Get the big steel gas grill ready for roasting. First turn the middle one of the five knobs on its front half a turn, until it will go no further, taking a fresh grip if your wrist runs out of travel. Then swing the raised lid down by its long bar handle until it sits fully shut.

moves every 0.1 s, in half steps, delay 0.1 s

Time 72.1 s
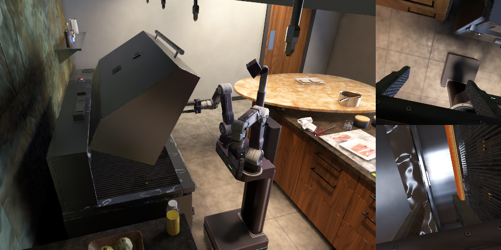C528 R491710726404502472501600501055e571663702 L567722542500600499472501596110e606660592

R502396486
R502396488501500498500
R500396487501498498500
R500396487503498499500
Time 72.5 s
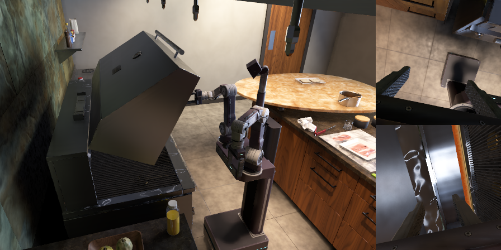C528 R491686723404505472505600501055e577660685 L567722542500600499472501596110e606660592

R500396487503500499500
R500396487501500498500
R498394485501500498500
R498396485501500498500
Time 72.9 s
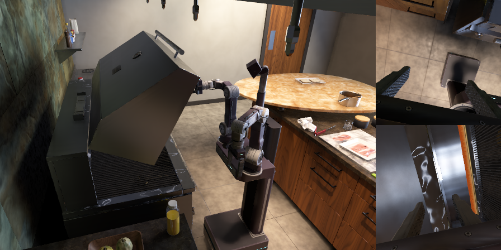C528 R492668721405508471507600502055e579660680 L567722542500600499472500596110e606660592

R497402489501500498500
R497408491503500499500
R494416492503500499500
R494424494
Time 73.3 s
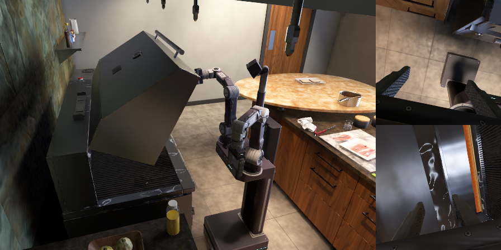C528 R491648718405511471511599503055e578660681 L567722542500600500472500596110e606660592

R495436496500500500500
R497446497500500500500
R496456499
R496466499500500500500
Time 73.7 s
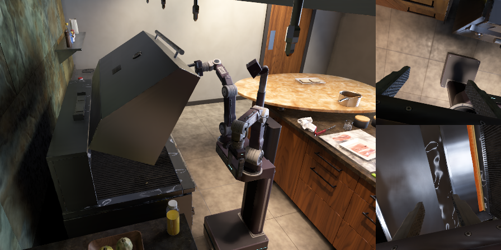C528 R491634717405513472513599504055e576660687 L567722542500600500472500596110e606660592

R496476499
R498484499
hold
hold
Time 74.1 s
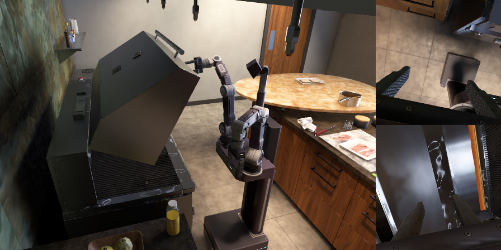C528 R490629717405514472513599504055e574661692 L567722542500600500472500596110e606660592

hold
R498496499 L500498500
R498490499e500490500 L500490500e500490500
R500480500e501478498 L500480500e500478500
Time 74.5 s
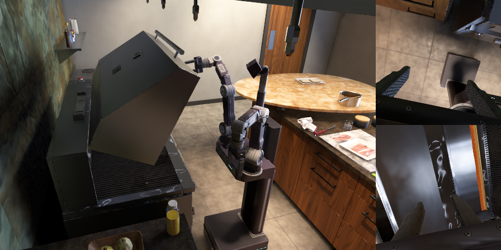C528 R490629717405513472513599504055e574661692 L567722542500600500471500596110e606660592

R501468498e501466498 L499470497e500468500
R501460498e499462502 L501460498e500462500
R498450499e496460507 L501450498e500458500
R498446499e494458513 L500444500e500456500
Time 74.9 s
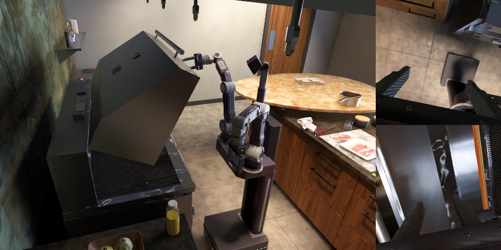C528 R490620717405513472513599504055e573653693 L567713542500600500472500596110e606652592

R500450500e498458506 L498450499e498456499
R501456498e500456500 L498458499e500456500
R501456498e501456498 L500460500e500456500
R499456497e500456500 L501456498e500456500
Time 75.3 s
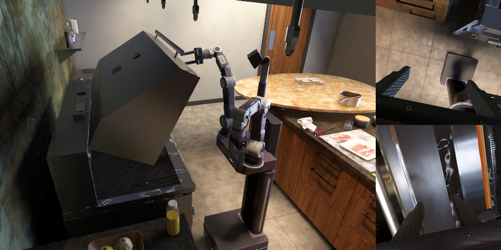C528 R490611717405514471513599504055e573646693 L567705542500600499471500596110e606645592

R500454500e499458502 L501454498e500456500
R500458500e500456500 L500458500e500458500
R500460500e501456496 L498460499e500458500
R499458497e501456498 L498458499e500458500
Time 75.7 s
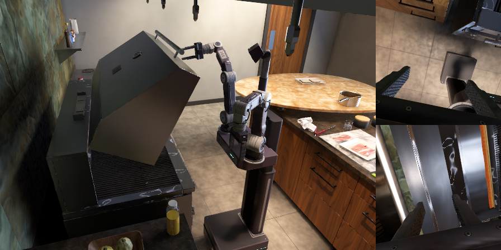C528 R490602717405513471513599504055e573637693 L567696542500600500471500596110e606636592

R499454497e499458502 L501456498e500458500
R499456497e500458500 L501458498e500458500
R500458500e500458500 L500458500e500458500
R500458500e500458500 L500458500e500458500
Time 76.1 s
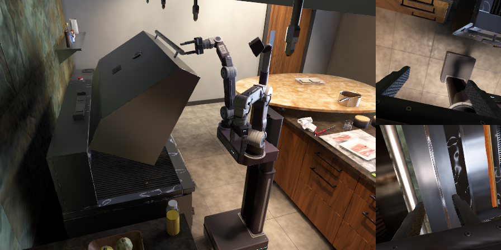C528 R490593717405513472513599504055e573628693 L567687542500600499471500596110e606627592

R500458500e500458500 L500458500e500458500
R501460498e501458498 L499460497e500458500
R501458498e501458498 L499460497e500458500
R499458497e500458500 L501458498e500458500
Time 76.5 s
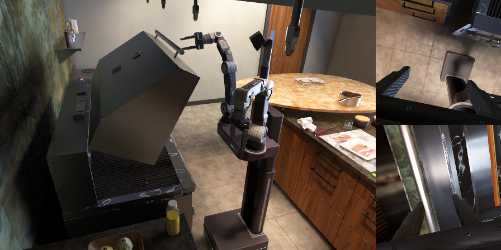C528 R490585717405513471513599504055e573620693 L567678542500600499472500596110e606618592

R498458499e500458500 L500458500e500458500
R498460499e501458498 L500460500e500458500
R500464500e502456492 L498466499e500458500
R501474498e506462487 L498476499e502464501
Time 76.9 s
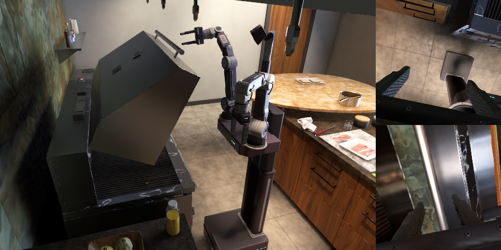C528 R490576717405513471513599504055e573611693 L567670542500600500472500596110e606610592

R501486498 L501488498
L501496498
hold
hold
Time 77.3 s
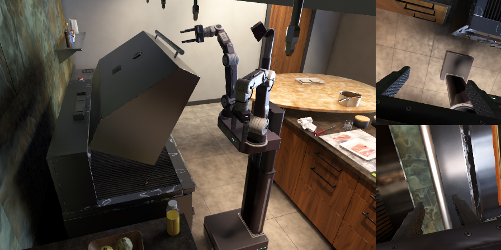C528 R490574717405513472513599504055e574606692 L567668542500600499471500596110e606605592

hold
L500498500
hold
R497500497
R493500496500500500497
R487500494500500500507
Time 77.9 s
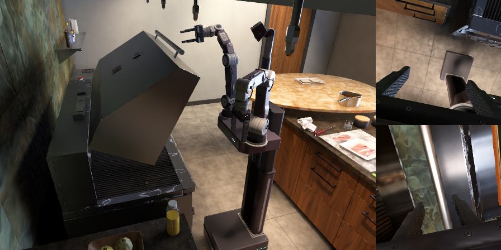C528 R490574717405513472513599504055e574606692 L567667542500600499472500596110e606605592

R481502492500500500490
R473504492
R468504490
R464504489
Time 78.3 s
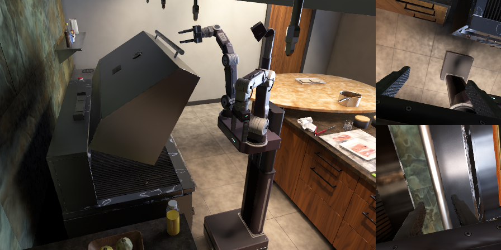C528 R486575716405513471513599504052e573606691 L567667542500600499472500596110e606605592

R462504488
R462504488500500500504
R462504488
R460504488500500500497
